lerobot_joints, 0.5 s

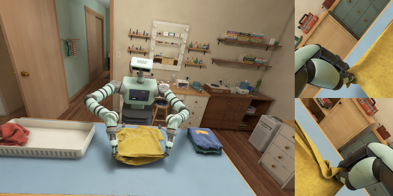R joints 88 50 -65 78 73 -63 60, 716 -143 895, 15 3 -99, 96 21 16, 0, tips 13 39 102, 19 45 104, 7 47 104. L joints 76 46 -44 79 68 -74 54, 714 163 896, 15 -4 -99, -97 21 -16, 0, tips 17 -38 103, 19 -48 106, 6 -42 103. Torso joints 159. Base. Camera 1287 -68 1514, -91 12 -41, 8 99 11
{"right_j1.pos": 87.7, "right_j2.pos": 49.8, "right_j3.pos": -64.9, "right_j4.pos": 78.1, "right_j5.pos": 72.7, "right_j6.pos": -63.4, "right_j7.pos": 60.5, "right_grip.pos": 0, "right_thumb_x.pos": 13.1, "right_thumb_y.pos": 38.8, "right_thumb_z.pos": 101.6, "right_index_x.pos": 18.7, "right_index_y.pos": 45.3, "right_index_z.pos": 104.2, "right_middle_x.pos": 7.0, "right_middle_y.pos": 46.6, "right_middle_z.pos": 104.4, "left_j1.pos": 76.0, "left_j2.pos": 45.5, "left_j3.pos": -43.9, "left_j4.pos": 78.9, "left_j5.pos": 68.3, "left_j6.pos": -74.4, "left_j7.pos": 54.0, "left_grip.pos": 0, "left_thumb_x.pos": 16.8, "left_thumb_y.pos": -37.9, "left_thumb_z.pos": 103.1, "left_index_x.pos": 18.7, "left_index_y.pos": -47.5, "left_index_z.pos": 105.9, "left_middle_x.pos": 6.0, "left_middle_y.pos": -41.8, "left_middle_z.pos": 103.5, "t1.pos": 158.8, "forward.pos": 0.0, "left.pos": 0.0, "turn_left.pos": 0.0}

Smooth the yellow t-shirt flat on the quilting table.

{"right_j1.pos": 85.9, "right_j2.pos": 40.3, "right_j3.pos": -65.0, "right_j4.pos": 59.6, "right_j5.pos": 68.6, "right_j6.pos": -51.8, "right_j7.pos": 49.2, "right_grip.pos": 0, "right_thumb_x.pos": 18.1, "right_thumb_y.pos": 68.7, "right_thumb_z.pos": 81.0, "right_index_x.pos": 16.0, "right_index_y.pos": 22.7, "right_index_z.pos": 90.9, "right_middle_x.pos": 4.6, "right_middle_y.pos": 34.6, "right_middle_z.pos": 97.6, "left_j1.pos": 77.0, "left_j2.pos": 37.5, "left_j3.pos": -45.0, "left_j4.pos": 60.8, "left_j5.pos": 62.4, "left_j6.pos": -60.3, "left_j7.pos": 41.6, "left_grip.pos": 0, "left_thumb_x.pos": 18.8, "left_thumb_y.pos": -72.1, "left_thumb_z.pos": 79.0, "left_index_x.pos": 15.3, "left_index_y.pos": -18.4, "left_index_z.pos": 88.8, "left_middle_x.pos": 3.8, "left_middle_y.pos": -32.0, "left_middle_z.pos": 97.5, "t1.pos": 158.8, "forward.pos": 0.1, "left.pos": 0.0, "turn_left.pos": 0.0}
